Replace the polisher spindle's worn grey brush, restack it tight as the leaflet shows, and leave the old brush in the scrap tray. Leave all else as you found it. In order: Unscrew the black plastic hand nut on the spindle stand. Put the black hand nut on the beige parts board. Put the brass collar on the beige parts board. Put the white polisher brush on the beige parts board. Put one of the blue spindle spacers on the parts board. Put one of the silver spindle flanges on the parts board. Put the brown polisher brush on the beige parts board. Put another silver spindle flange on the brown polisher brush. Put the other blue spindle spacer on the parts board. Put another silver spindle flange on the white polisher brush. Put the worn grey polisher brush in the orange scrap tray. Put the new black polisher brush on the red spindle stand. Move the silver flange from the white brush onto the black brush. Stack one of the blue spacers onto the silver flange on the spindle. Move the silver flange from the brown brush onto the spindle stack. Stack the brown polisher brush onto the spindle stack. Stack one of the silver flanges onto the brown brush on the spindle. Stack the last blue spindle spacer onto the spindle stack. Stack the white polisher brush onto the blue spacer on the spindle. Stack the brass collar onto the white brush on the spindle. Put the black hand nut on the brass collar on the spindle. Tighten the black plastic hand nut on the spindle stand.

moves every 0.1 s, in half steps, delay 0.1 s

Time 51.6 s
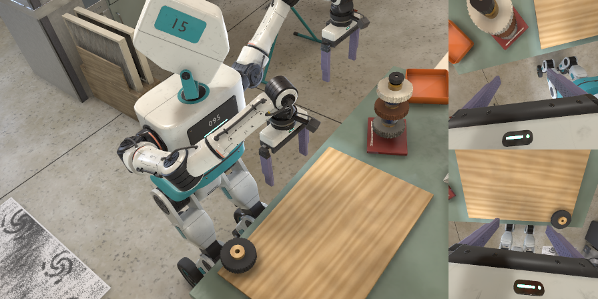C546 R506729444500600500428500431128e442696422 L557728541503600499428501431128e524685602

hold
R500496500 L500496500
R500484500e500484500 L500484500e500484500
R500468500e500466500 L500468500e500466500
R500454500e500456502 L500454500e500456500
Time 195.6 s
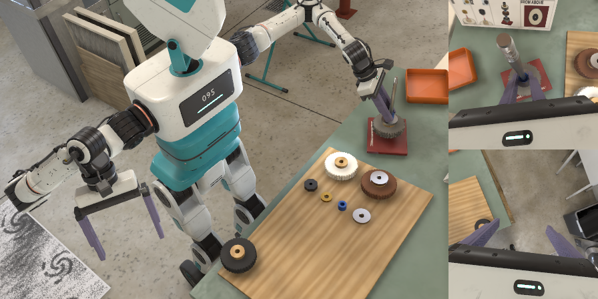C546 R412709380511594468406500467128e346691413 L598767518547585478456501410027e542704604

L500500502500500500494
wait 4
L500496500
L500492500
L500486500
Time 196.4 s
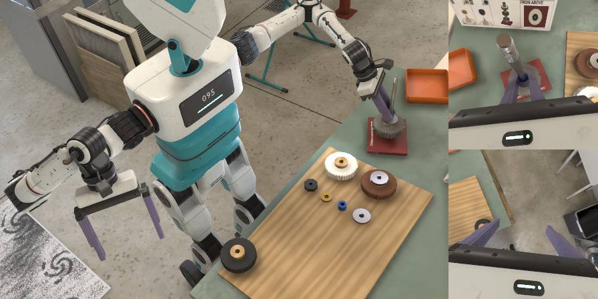C546 R412709380511594468406500467128e346691413 L598767518547585478456501410025e542704604

L500478500
L500470500
L502468500
L500466500
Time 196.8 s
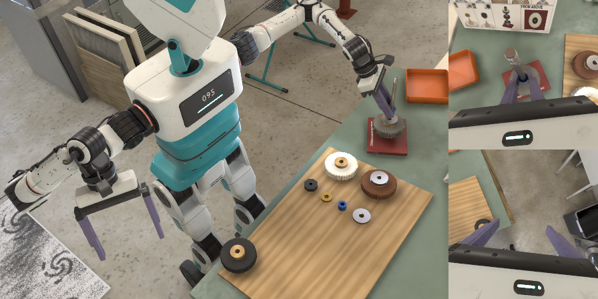C546 R412709380511594468406500467128e346691413 L598762518547585478456501410025e542704604

L498466500
L500464500
L502462502
L502464500
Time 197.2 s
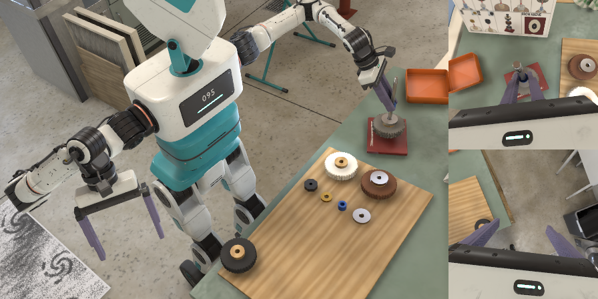C546 R412709380511594468406500467128e346691413 L598754518547585477456501410025e542703604

L502464500
L500464498
L498464498
L500464500
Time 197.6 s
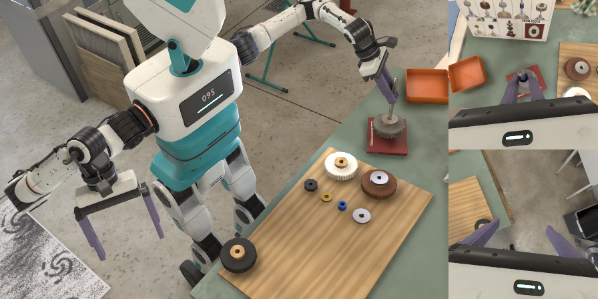C546 R412709380511594468406500467128e346691413 L598746518547585478456501410025e543702603

L502464502
L500464502
L498466502
L500464502
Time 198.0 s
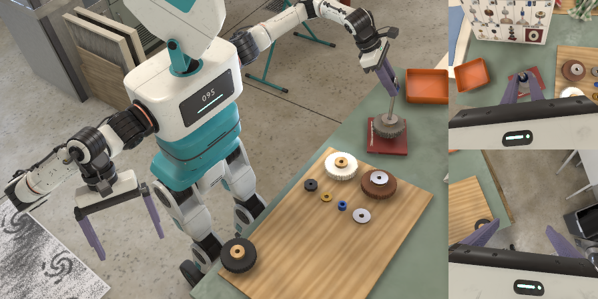C546 R412709380511594468406500467128e346691413 L598738518547585478456501410025e544700602

L500464502e501484494
L500464502e501482496
L500462502
L500464502
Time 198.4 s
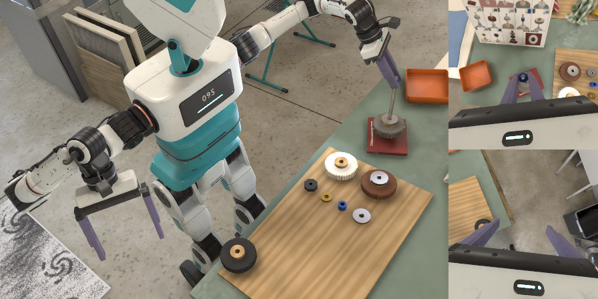C546 R412709380511594468406500467128e346691413 L598730518547585478456501410025e544697600

L500466502
L500468498
L500470498
L497474496
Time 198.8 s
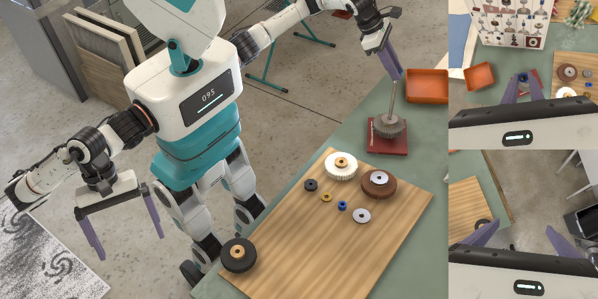C546 R412709380511594468406500467128e346691413 L598723519547585478456501410025e545694599

L493478493
L480484480
L462490465
L447492449
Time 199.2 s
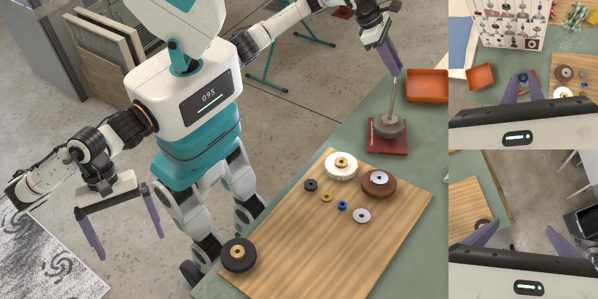C546 R412708380511594468406500467128e346691413 L596718516547585477456501410025e546692596

L439494439e510462467
L436502433500502502500e509460464
L436512433500506502500e508468460
L436528437500508500500e509480465
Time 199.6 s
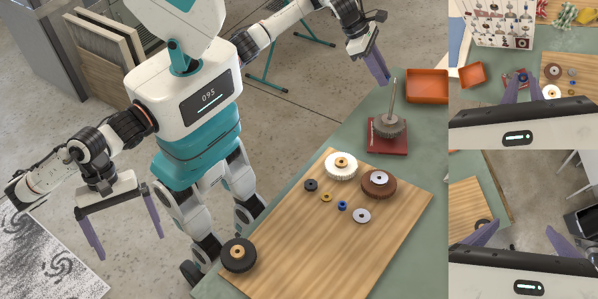C546 R412709380511594468405500467128e346691413 L583717504547585478456501410025e548684589

L439540443498512500500e510486469
L440546445498514502500e511490471
L440552445498516502500e509492465
L441554442500516500500
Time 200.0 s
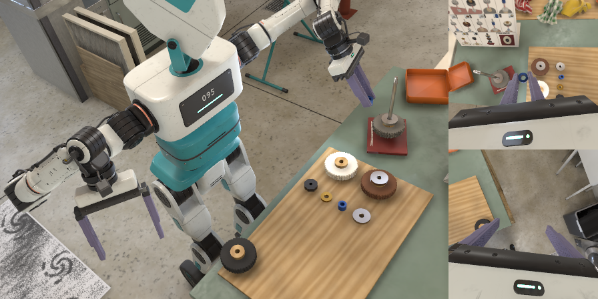C546 R412708380511594468406500467128e346691413 L570725491545585474449501414025e550680581

L441554442500516500500
L440554445498516500500
L440552447498516500500
L441552449500514502500e507492442
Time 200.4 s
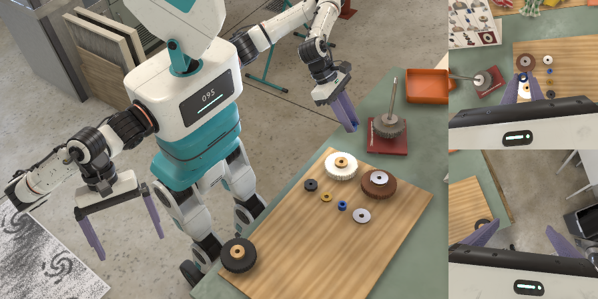C546 R412709380511594468406500467128e346691413 L556737478542585469439501421025e553679570

L439550449500514502500
L438550447498516500500
L440550445498516500500
L442550446500516500500
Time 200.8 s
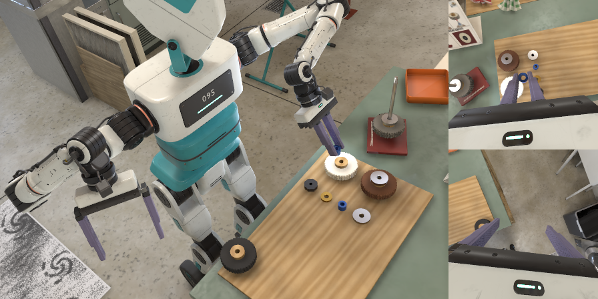C546 R412709380511594468406500467128e346691413 L543748467538585465431501428025e554678555

L442548444500516500500e493506424
L444548444498514500500e489510425
L446550446498514500500e489518425
L445552448500514502500e487524427
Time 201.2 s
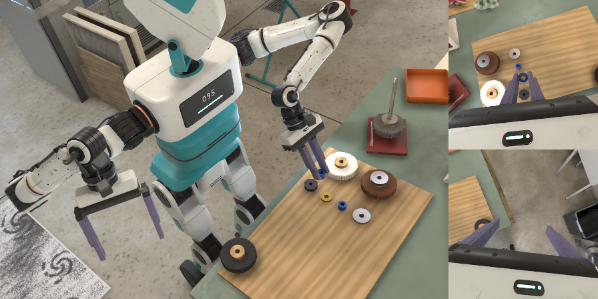C546 R412709380511594468405500467128e346691413 L530759454534585461423502436025e553680538

L447552451500514502500e484526432
L460556465498510500500e487532447
L476560482498506500500e493536465
L491562494e498538480
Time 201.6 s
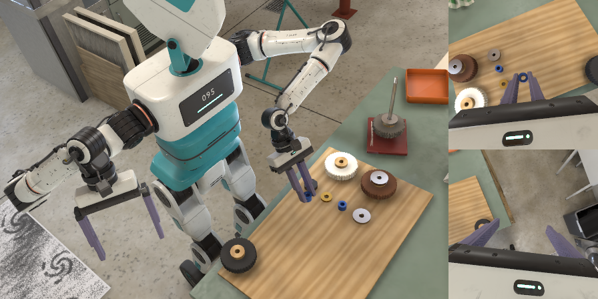C546 R412709379511594468406500467128e346691413 L519771444530586458418501443025e549686523

L500558498e500536488
L502546502
L501532504
L500520502
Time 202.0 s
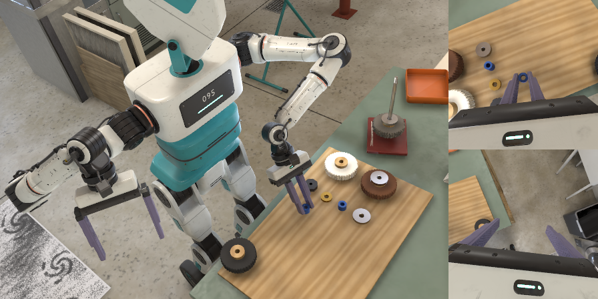C546 R412709380511594468406500467128e346691413 L518784443529585457417501445025e549693519

L500510498
L498506498
L498504500
L500502500
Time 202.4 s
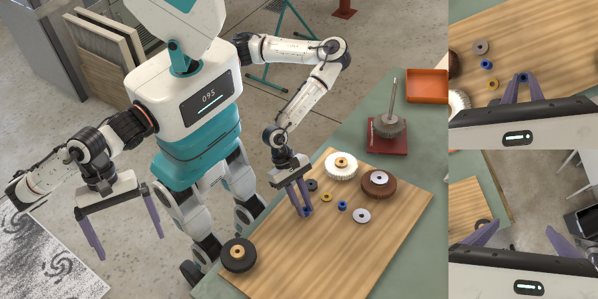C546 R412709380511594468406500467128e346691413 L518787443529585457417501445025e549696519

hold
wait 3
L502500500500500500515
L502500500500500500505
hold
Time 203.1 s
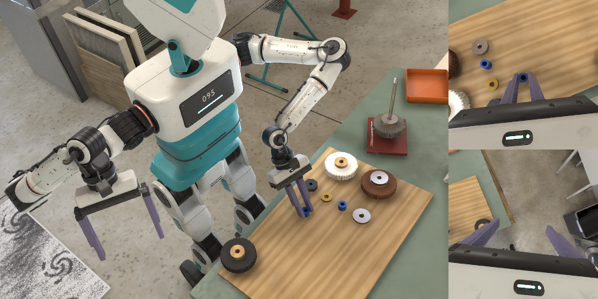C546 R412709380511594468406500467128e346691413 L518787443529585457417501445025e549696519

hold
L500500502500500500510
hold
hold
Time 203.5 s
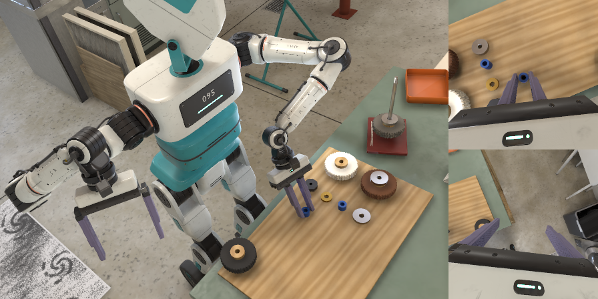C546 R412709380511594468406500467128e346691413 L518787444529585457417501445030e549696519

hold
hold
hold
L500492500
L500480500
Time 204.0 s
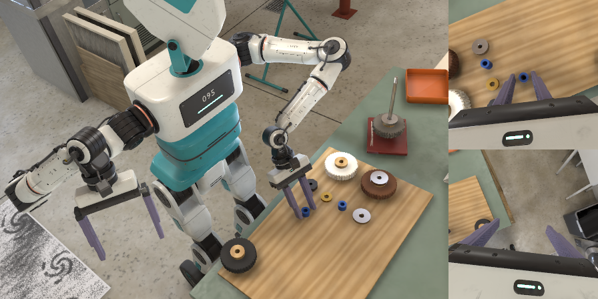C546 R412709380511594468406500467128e346691413 L518787444529585457417501445044e549696519

L500464500
L498450500e497464507
L498442500
L501440504500498500505
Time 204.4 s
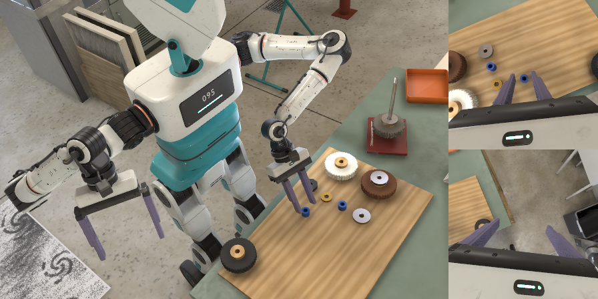C546 R412708380511594468406500467128e346691413 L518778444529585457417501445044e549691520

L516450519500496500500
L532462536500492500506
L546474554500488500500
L554482567500486500503e519486574
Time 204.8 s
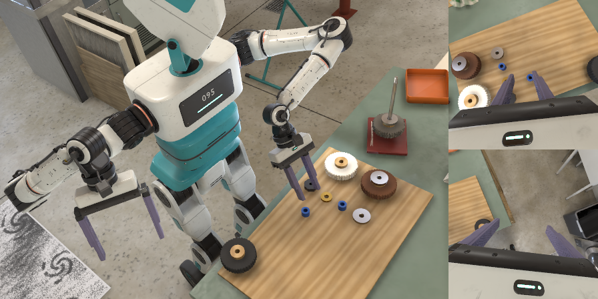C546 R412709380511594468406500467128e346691413 L523768449531585458419501441050e551685527

L557486570502484500500
L557486570502484500504
L557488570502484500500
L557488570500482498503
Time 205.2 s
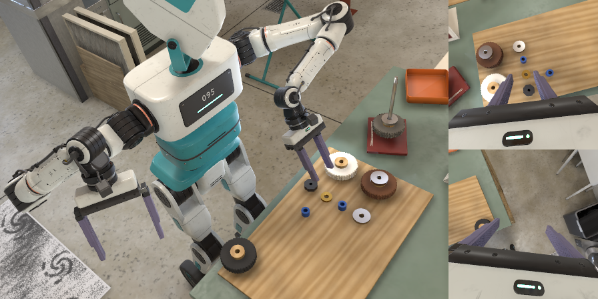C546 R412709380511594468406500467128e346691413 L535764465536585462427501432057e555683545

L559488570500482500500e499506588
L561488569502484500504e494506589
L559490572502484500500e492516589
L558490574502484500503e488524590
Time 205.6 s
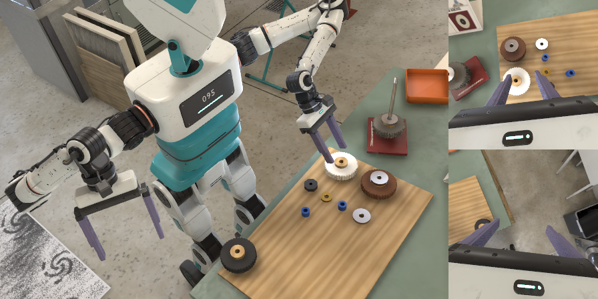C546 R412709380511594468406500467128e346691413 L548762480540585467436501423064e556685565

L558492574500484500500e479528590
L559494572500484498504
L559494572502484498500
L559490572502482500503
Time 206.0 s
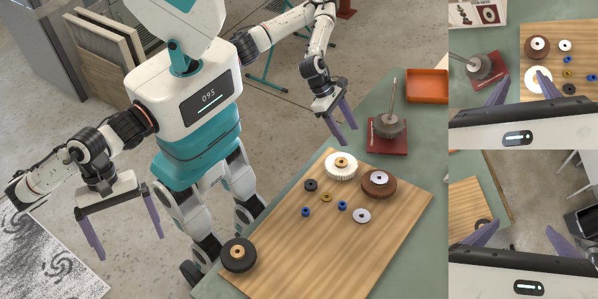C546 R412709380511594468406500467128e346691413 L561760496544585471445500416071e551692586

L559488570502484500500
L554490567500486500500
L547498562500490500500
L542502557
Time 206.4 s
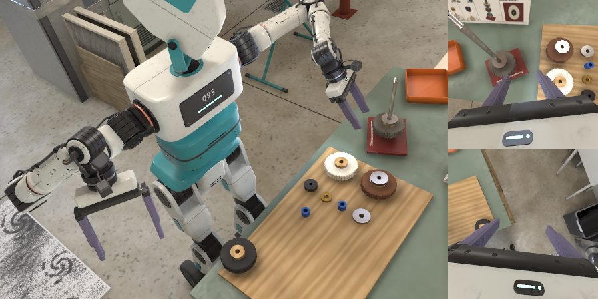C546 R412709380511594468406500467128e346691413 L574758512546585476454500411074e544701601

L541506551502498498500
L540510545
L539512533
L538512519
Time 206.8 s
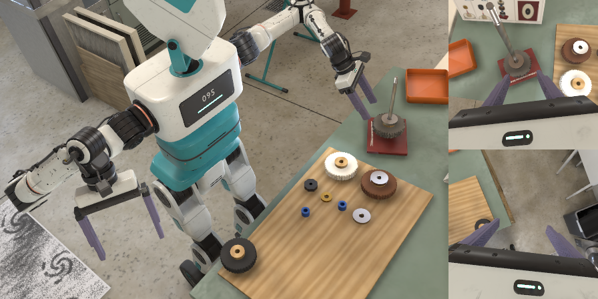C546 R412709380511594468406500467128e346691413 L582760522547585477456501410074e536708610

L539516502
L539518490
L538518484
L533518483
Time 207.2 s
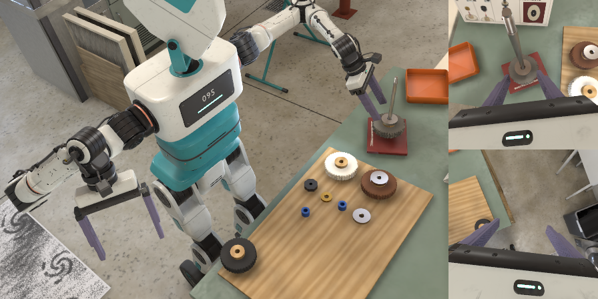C546 R412709380511594468406500467128e346691413 L591763522547585478456501410074e537708609

L529516484
L526514487
L516516491
L507516494
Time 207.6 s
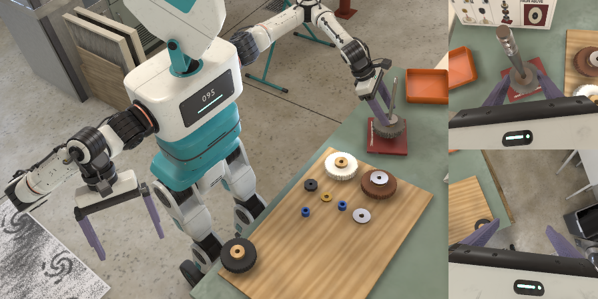C546 R412709380511594468406500467128e346691413 L597767519547585478456501410074e541705605

L502516500
L498516502
L498512500
hold
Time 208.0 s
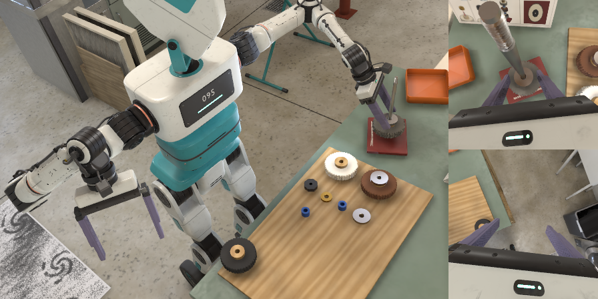C546 R412709380511594468406500467128e346691413 L598771519547585478456501410074e542705604

L500502500
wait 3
L500500500500500500493
hold
hold
L500500500500500500504
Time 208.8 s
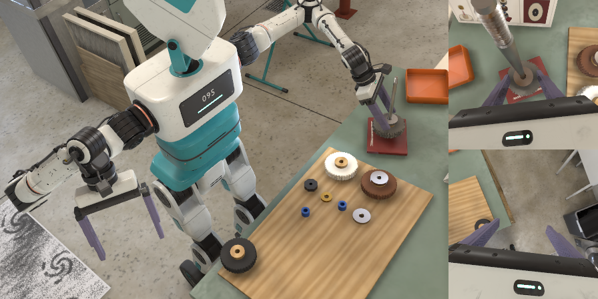C546 R412709380511594468406500467128e346691413 L598771519547585478456501410074e542705604

L500500500500500500504
L500500500500500500493
hold
hold
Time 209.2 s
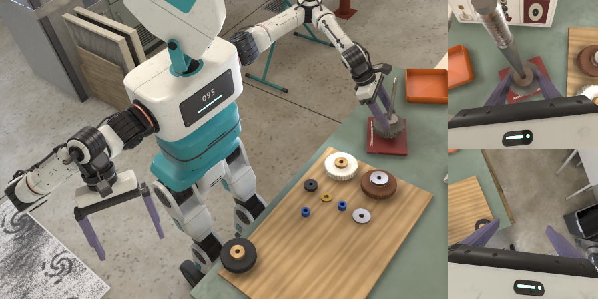C546 R412709380511594468406500467128e346691413 L598771519547585478456501410068e542705604

L500500500500500500493
hold
L500500500500500500493
hold
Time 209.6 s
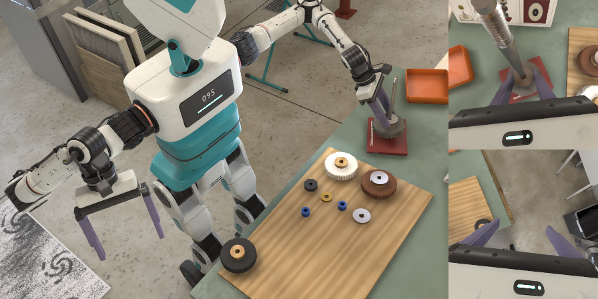C546 R412709380511594468406500467128e346691413 L598771519547585478456501410053e542705604

hold
hold
L500500500500500500493
L500500500500500500504
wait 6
L500496500
L500494500
L500488500
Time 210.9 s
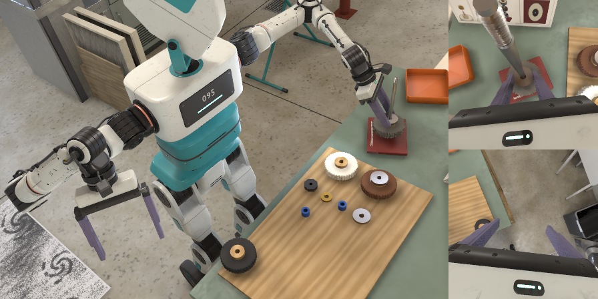C546 R412709380511594468406500467128e346691413 L598771519547585478456501410050e542705604

L500482500
L500474500
L500468498
L500466498
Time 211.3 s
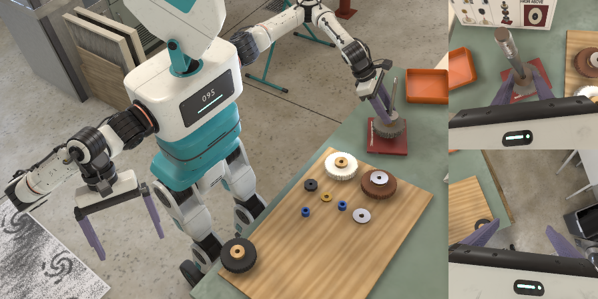C546 R412709380511594468406500467128e346691413 L598766519547585478456501410050e541705605

L498466498
L500464498
L502464500
L502464500
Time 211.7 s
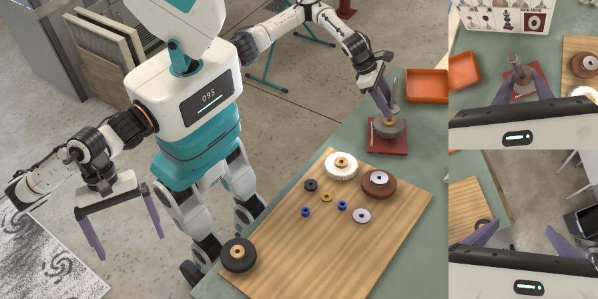C546 R412709380511594468406500467128e346691413 L598758518547585477456501410050e542704604

L502464500
L502464500
L502466500
L500466500
